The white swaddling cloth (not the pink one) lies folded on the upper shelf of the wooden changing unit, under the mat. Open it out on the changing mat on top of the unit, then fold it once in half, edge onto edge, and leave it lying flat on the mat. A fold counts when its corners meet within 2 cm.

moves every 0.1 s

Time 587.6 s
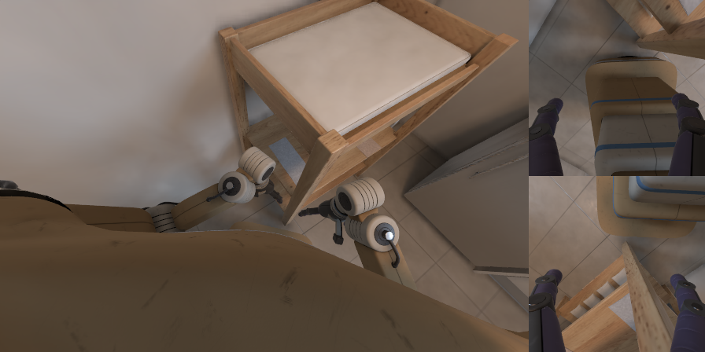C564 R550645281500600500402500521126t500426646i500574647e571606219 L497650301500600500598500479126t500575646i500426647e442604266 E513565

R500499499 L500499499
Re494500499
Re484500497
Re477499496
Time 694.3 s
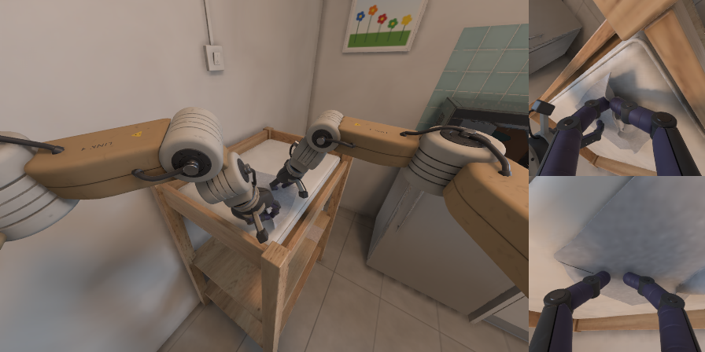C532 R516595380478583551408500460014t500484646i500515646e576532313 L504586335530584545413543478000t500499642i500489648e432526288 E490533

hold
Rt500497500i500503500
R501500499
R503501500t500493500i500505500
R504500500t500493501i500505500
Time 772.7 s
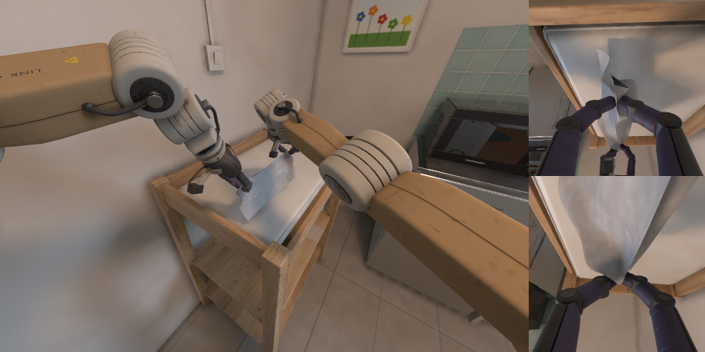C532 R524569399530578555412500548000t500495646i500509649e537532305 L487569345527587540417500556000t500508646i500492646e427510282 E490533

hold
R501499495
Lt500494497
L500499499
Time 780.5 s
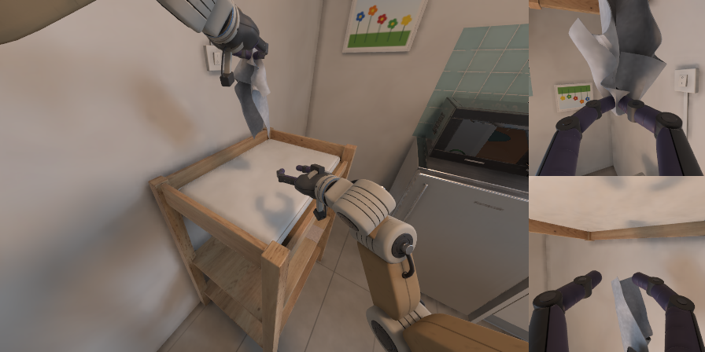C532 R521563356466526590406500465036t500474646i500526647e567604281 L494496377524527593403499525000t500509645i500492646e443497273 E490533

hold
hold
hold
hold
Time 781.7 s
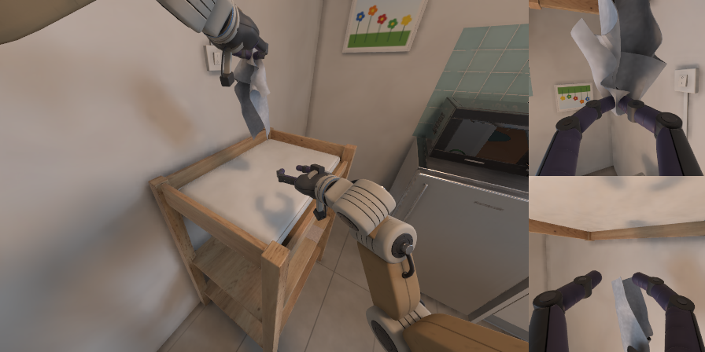C532 R521563356466526590406500465036t500474646i500526647e567604281 L494496376524527593403499525000t500509645i500492646e443497273 E490533

hold
hold
hold
hold
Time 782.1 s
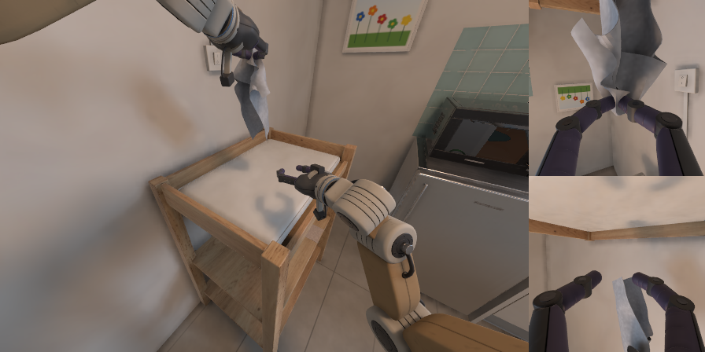C532 R521563356466526590406500465036t500474646i500526647e567604281 L494496376524527593403499525000t500509645i500492646e443497273 E490533

hold
hold
hold
hold
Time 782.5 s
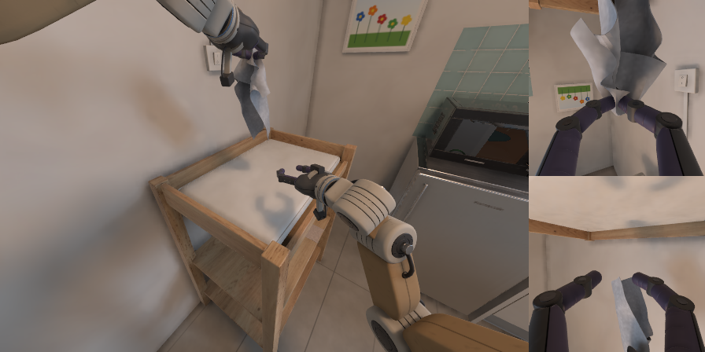C532 R521563356466526590406500465036t500474646i500526647e567604281 L494496376524527593403499525000t500509645i500492646e443497273 E490533

hold
hold
hold
hold
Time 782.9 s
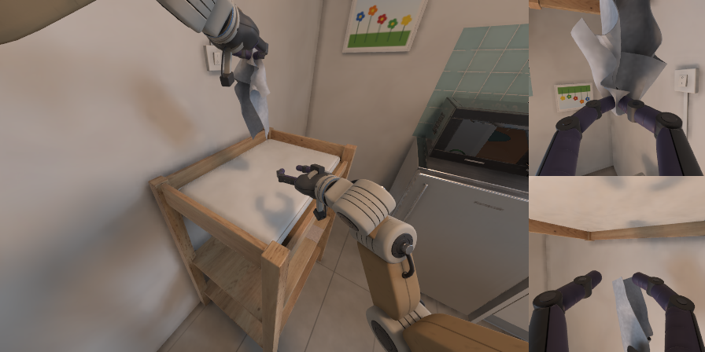C532 R521563356466526590406500465036t500474646i500526647e567604281 L494496376524527593403499525000t500509645i500492646e443497273 E490533

hold
hold
hold
hold
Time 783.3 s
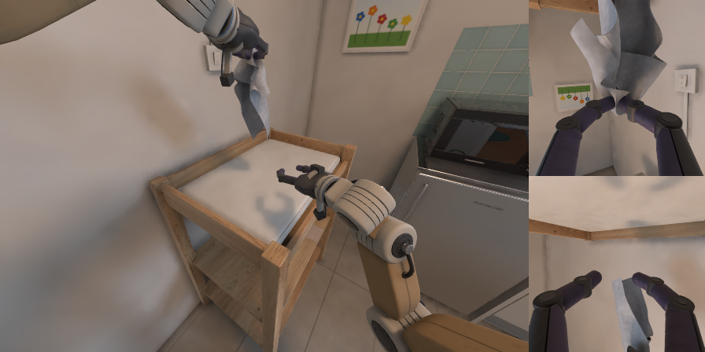C532 R521563356466526590406500465036t500474646i500526647e567604281 L494496376524527593403499525000t500509645i500492646e443497273 E490533

hold
R489492504502502500500t500495500i500504500
R482487511503506500500t500483500i500516500
R483488517503508500500i500516500
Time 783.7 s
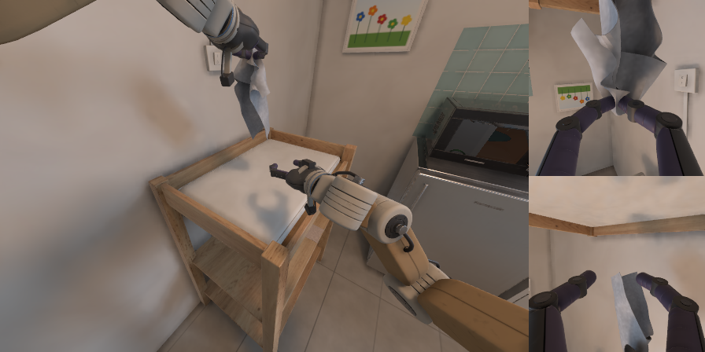C532 R517559360472523593404501471055t500463646i500535647e579593294 L494496377524527593403499525000t500509645i500492646e443497273 E490533

R481488518503508501500
R480486516503508501500
R480485516503508501500
R480486516502507500500
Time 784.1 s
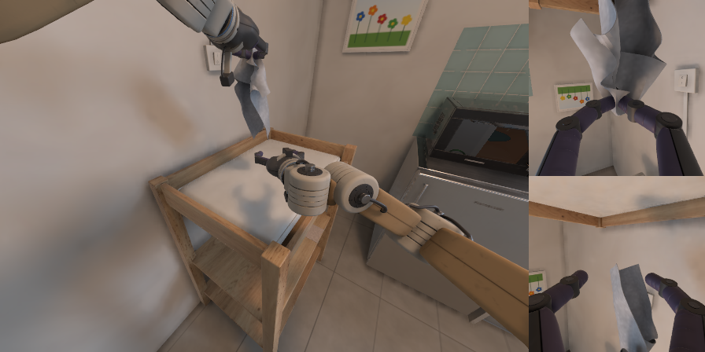C532 R509554368484518597401500484069t500457646i500542647e580570308 L494496376524527593403499525000t500509645i500492646e443497273 E490533

R481486516503507500500
R481486517503507501500
R482487518503507501500
R486490518502505500500
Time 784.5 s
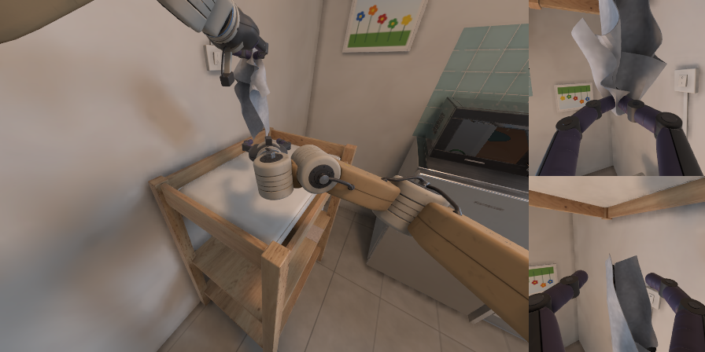C532 R501549376495514599400500494069t500457646i500542647e570556313 L494496376524527593403499525000t500509645i500492646e443497273 E490533

R490493518502504500500
R494496517
R497498517500501500500
R499500518
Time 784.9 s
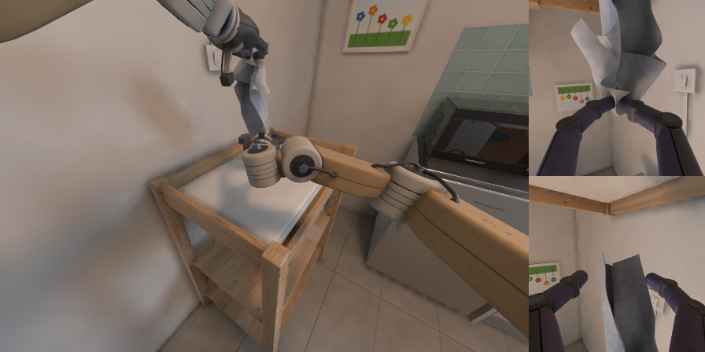C532 R499548384498513599400500498069t500457646i500542647e565549314 L494496376524527593403499525000t500509645i500492646e443497273 E490533

R499500518
R499500517
R499500515
R500500508
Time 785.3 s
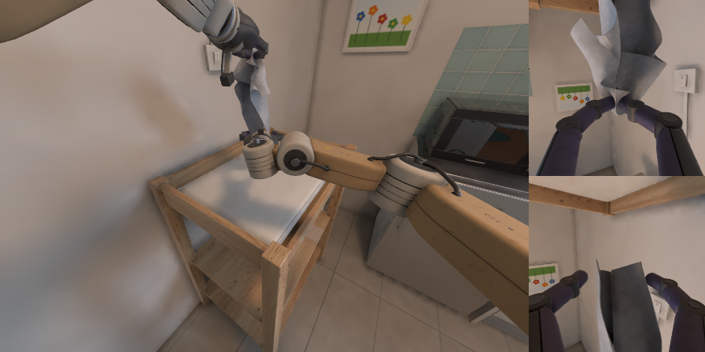C532 R499549392498513599400500498069t500457646i500542647e564545314 L494496376524527593403499525000t500509645i500492646e443497273 E490533

hold
hold
hold
hold
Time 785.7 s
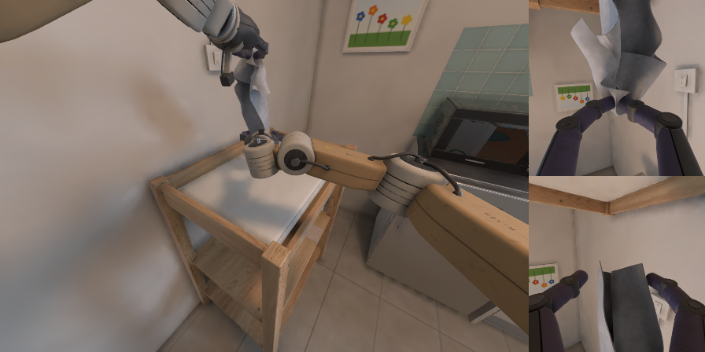C532 R499549392498513599400500498069t500457646i500542647e564544314 L495496376524527593403499525000t500509645i500492646e443497273 E490533

hold
hold
R499499499
hold
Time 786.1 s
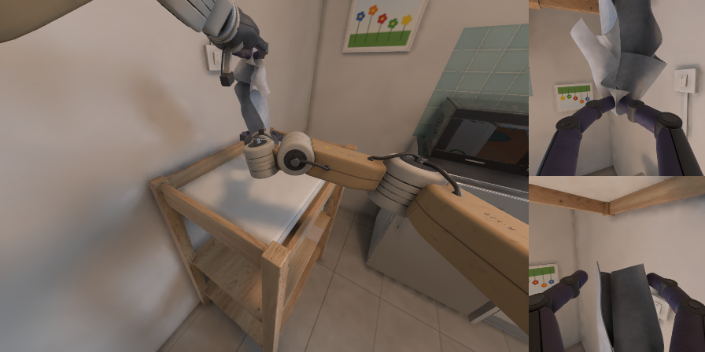C532 R499549392498513599400500498069t500457646i500542647e564544314 L495496376524527593403499525000t500509645i500492646e443497273 E490533

R499498498
hold
hold
R499498501500505500500t500502500i500497500
R499498503500509500500t500507500i500490499
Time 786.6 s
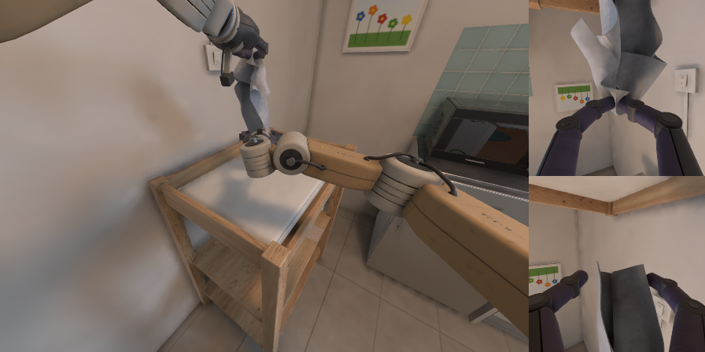C532 R499549393502513599400500502066t500458646i500541647e562544314 L495496376524527593403499525000t500509645i500492646e443497273 E490533

R498498501t500511500i500490500
R499498499501502500500t500512500i500488500
Rt500512500i500488500
Rt500502500i500496500
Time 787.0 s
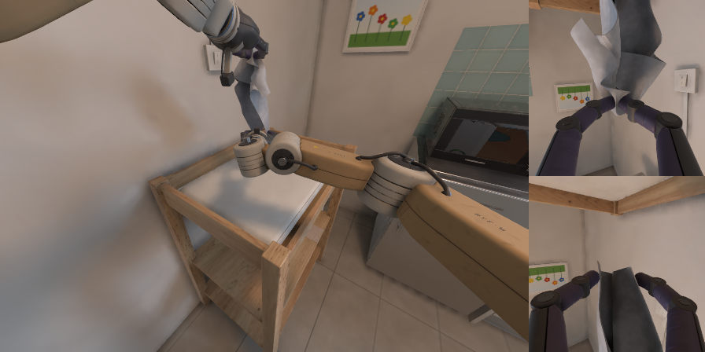C532 R499549393506512599400500506037t500473646i500527647e559544313 L495496376524527593403499525000t500509645i500492646e443497273 E490533

Rt500509498i500487497
Rt500502499i500497499
Rt500508498i500490497
Rt500512497i500483495
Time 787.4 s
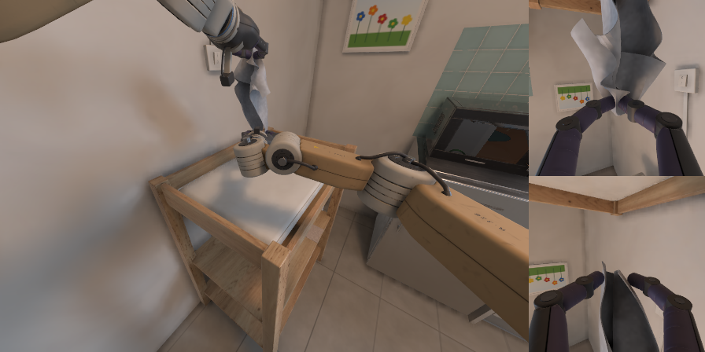C532 R499549393506512599400500506022t500479644i500518644e559544313 L495496376524527593403499525000t500509645i500492646e443497273 E490533

Rt500515496i500480493
Rt500512496i500484494
Rt500509497i500489496
Rt500508498i500491497
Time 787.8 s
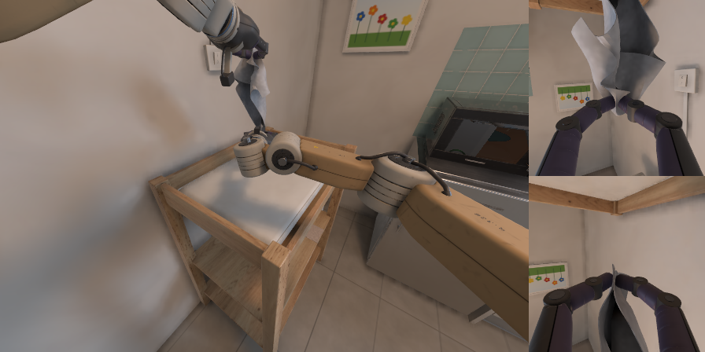C532 R499549393506512599400500506000t500490642i500505641e559544313 L495496376524527593403499525000t500509645i500492646e443497273 E490533

Rt500508498i500490497
Rt500509497
Rt500510496i500488495
Ri500488495
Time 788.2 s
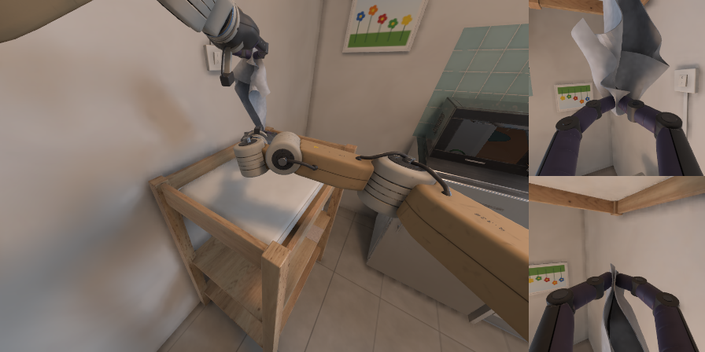C532 R499549393506512599400500506000t500490643i500504642e559544313 L495496376524527593403499525000t500509645i500492646e443497273 E490533

Rt500510496
Rt500511496i500487495
Ri500487494
Rt500512495i500486493
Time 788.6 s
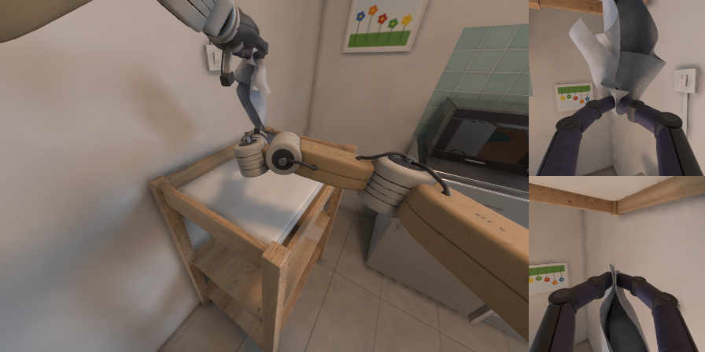C532 R499549393506512599400500506000t500491644i500504643e559544313 L495496376524527593403499525000t500509645i500492646e443497273 E490533

Ri500485493
hold
Rt500512494
Rt500513494
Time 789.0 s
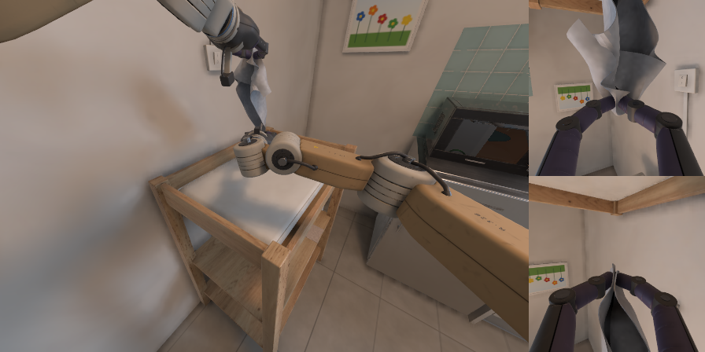C532 R499549393506512599400500506000t500491644i500504643e559544313 L495496376524527593403499525000t500509645i500492646e443497273 E490533

Ri500485492
hold
Ri500484492
hold
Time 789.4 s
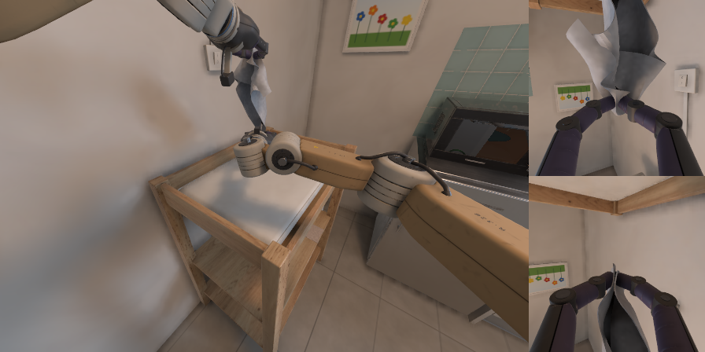C532 R499549393506512599400500506000t500491644i500504643e559544313 L495496376524527593403499525000t500509645i500492646e443497273 E490533

hold
Rt500513494
hold
R502497498500500498500 L497499498
R506495498500499493500 L493499498
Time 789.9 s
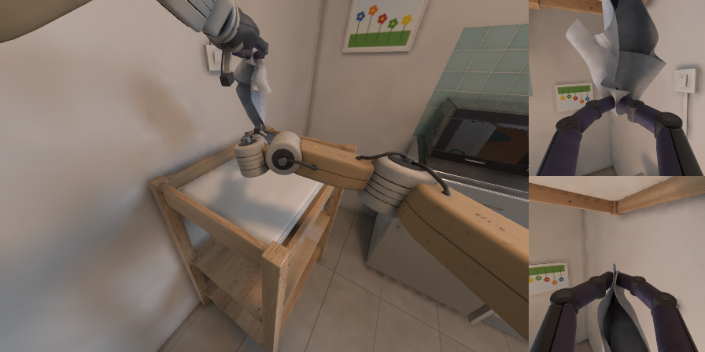C532 R499549393506512599400501506000t500491645i500504643e559544313 L494496376524527593403499525000t500509645i500492646e443497273 E490533

R511493498500498488500 L489499498500501500500e487500501
R514490498500498485500 L486499499500502500500e483500501
R515488498501497483500 L484499499500502500500e480501501
R515487498501497482500 L483499499500502500500e481502502
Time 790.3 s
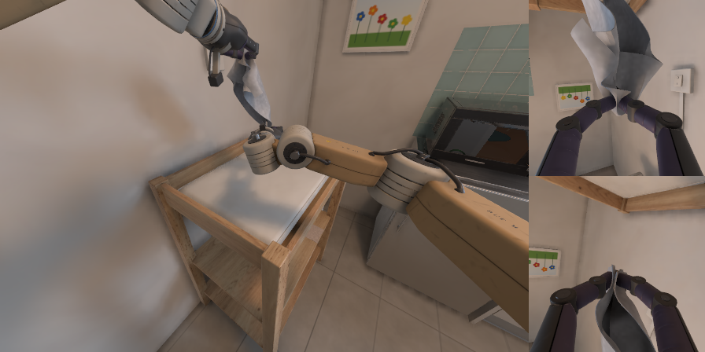C532 R505546393505510599402522502000t500491645i500504644e565542314 L489497377526526593404499527000t500509645i500492646e436496273 E490533

R515488499500498482500 L484499499500503500500e482502502
R515487498500498482500 L484499499
R513485498500498482500i500483491 L485499498500502500500
R513485498500498482500 L486499498500502500500
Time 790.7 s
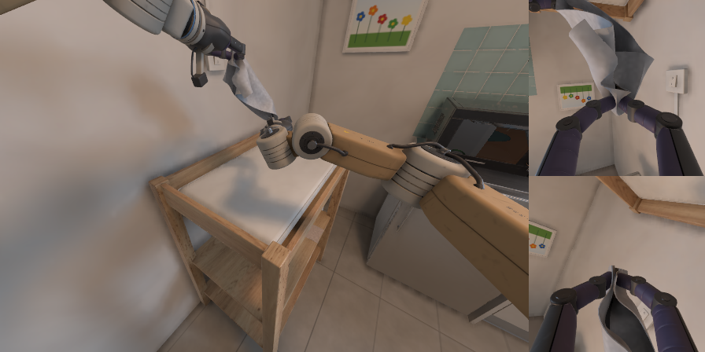C532 R511540393504509600412547499000t500492645i500504644e570539314 L482497377529526592405499530000t500509645i500492646e428496273 E490533

R512485498500498482500 L486499499500502500500
R511484497500498482500 L487500499500502500500
R510483497501498482500 L488500498500503500500
R510482497501498482500 L489501498
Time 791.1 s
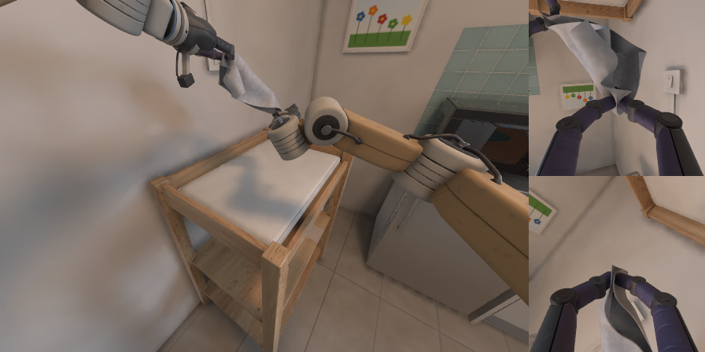C532 R516534392502507600428569497000t500492645i500504644e574536314 L477497377532527591406499534000t500509645i500492646e422497273 E490533

R509481496500499481500 L489502499500502499500
R508481496500499482500 L490504499500503499500
R508479496501498482500 L489506499500503500500
R508478496502498482500 L490508498500503500500
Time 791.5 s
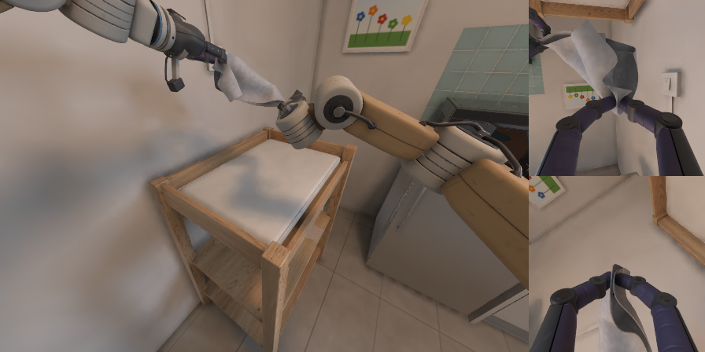C532 R520527392501506600449586496000t500492645i500504644e576530313 L473499377535526590407500537000t500509645i500492646e416499273 E490533

R507478496502499482500 L491508498500503500500
R506479496501499482500 L491510498
R505479497501499482500 L492511498500502500500
R505479497501499482500 L494510499500502500500
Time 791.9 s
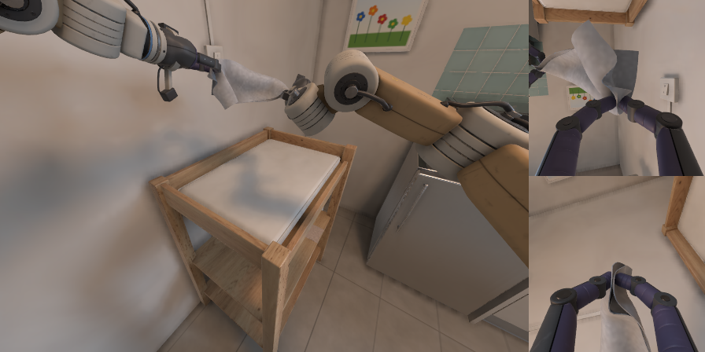C532 R522518391500503600474596497000t500492645i500504644e578523311 L469504377538526588408500540000t500509645i500492646e410502273 E490533

R504480497502499481500 L495511499500502500500
R503482497502499482500 L497511498
R502482497502499482500 L498511498t500496498i500508497
R500482497502499482500 L500511498t500508501i500494500
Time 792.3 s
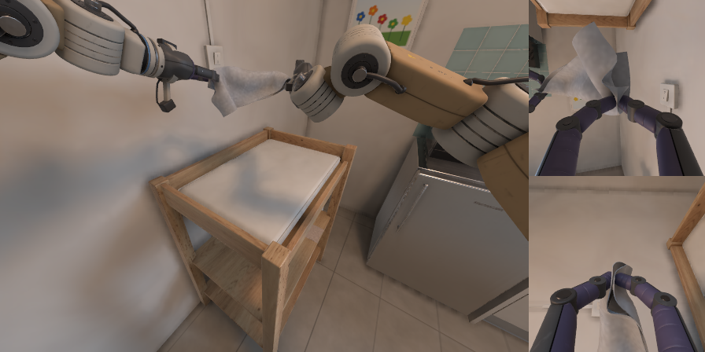C532 R524510391499500600501600500000t500492645i500504644e579515309 L468509377540526588409500542000t500509646i500492646e406506274 E490533

R498484498502499482500 L500510497t500523501i500477501
R497485498501500482500 L500510497501500500500t500528501i500470501
R495485498502500482500 L501511496
R494486497502500482500 L502511496501499499500
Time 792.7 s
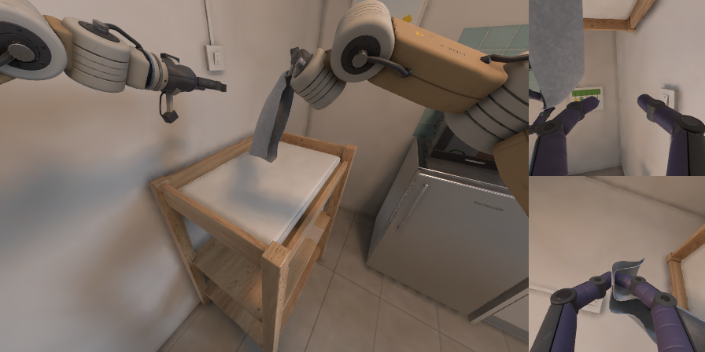C532 R522504391499498600528596502000t500492645i500504644e578509306 L468514376540526588409499542052t500536647i500467647e403509274 E490533

R494486497502500481500t500513494 L502512496t500503499
R494487498502500482500 L502512495e497505501
R494487498502500482500 L502512494501499500500
R493488498502500482500 L502513494
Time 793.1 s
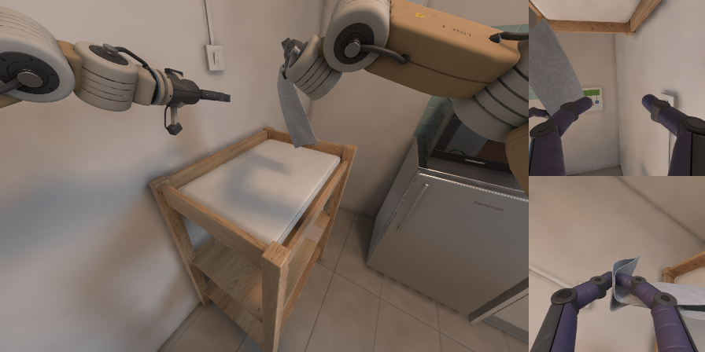C532 R519499391498495600553585505000t500492645i500505644e575504303 L469520375539524589408500540060t500538646i500462647e401511274 E490533

R493489498502501482500 L502513494501499500500
R493490498502501482500 L503514493501498499500
R493491498502501482500 L504515492502498499500
R493492498503501482500 L506516490502498499500
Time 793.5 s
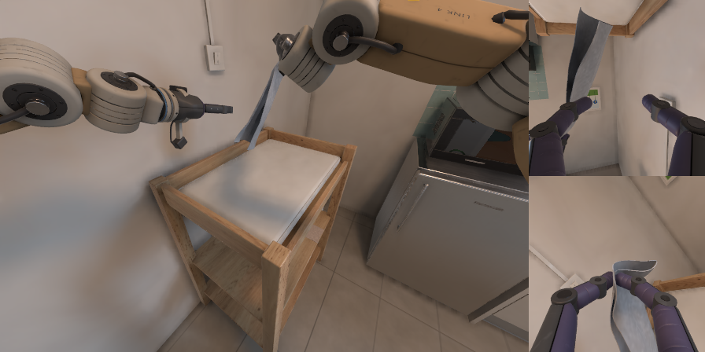C532 R517495391498493600571570506000t500492645i500505644e571500301 L470525373537523590408500538060t500539646i500462647e399514275 E490533

R493492499503501482500 L508517487502498499500
R492492499502501482500 L509517485503497499500
R492492499502502482500 L510517483503496500500
R492493499502502482500 L512517481503496500500e506504505
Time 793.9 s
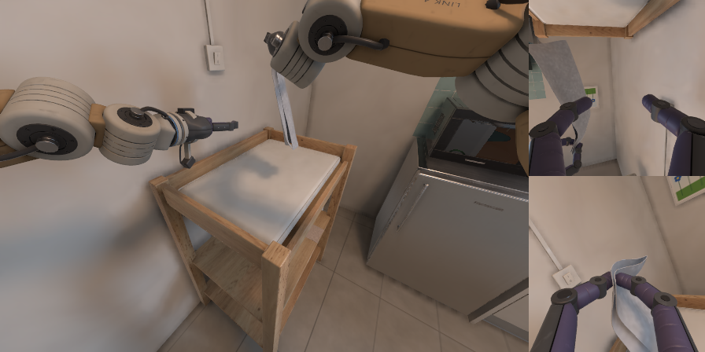C532 R513492391497490600589545507000t500492645i500505644e566497298 L473534367533519593406499534060t500539646i500462647e399518276 E490533

R492493499502502482500 L514519479503496499500
R492495500502502482500 L516519477503496499500
R492495500502502483500 L516519477503495499500
R491495500502502483500 L516519476504495499500
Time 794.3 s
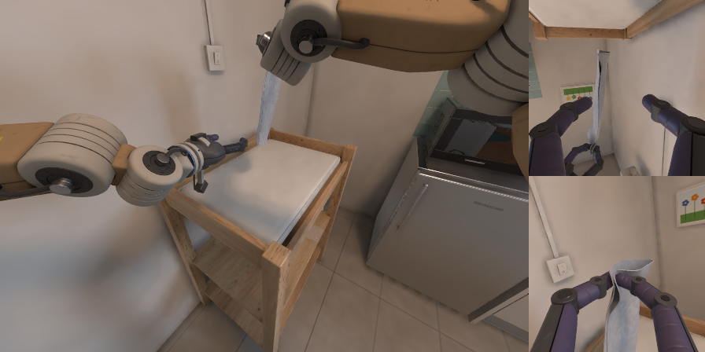C532 R509490392498488599598519504000t500492645i500505644e561495296 L479543358527514595404499528060t500539646i500462647e404521280 E490533

R492497499502502485500 L514516478504495499500
R494498499502501488500 L512513482503496499500
R496498499501501492500 L509508487502497499500e517516510
Le509506505
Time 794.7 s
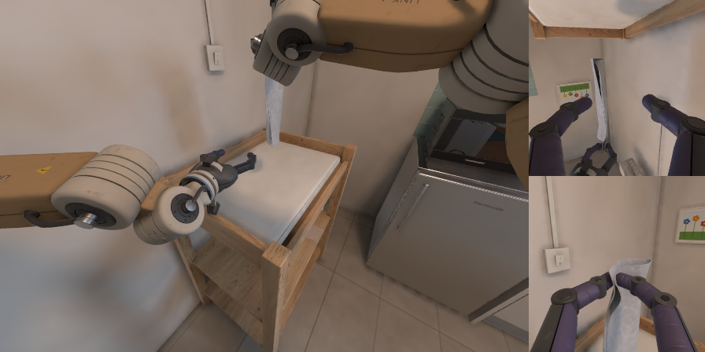C532 R506489392498486599600501503000t500492645i500505644e556494294 L484549351523509597403500523060t500539646i500462647e411528285 E490533

R500498498500500499500
L501498498
hold
hold
